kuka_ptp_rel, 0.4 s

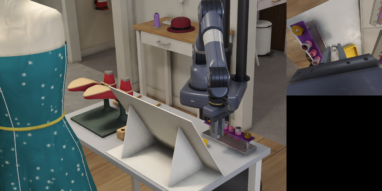R joints -18 51 62 0 66 139, 594 178 873, 0 0 -100, 86 -50 0, 23. Torso joints 455. Camera 2017 480 1663, -85 -35 -40, -36 93 -6

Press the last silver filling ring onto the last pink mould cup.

PTP_REL {A1 -5.45, A2 -8.03, A3 8.81, A4 0.02, A5 -0.76, A6 5.44}
GRIP(0.1)
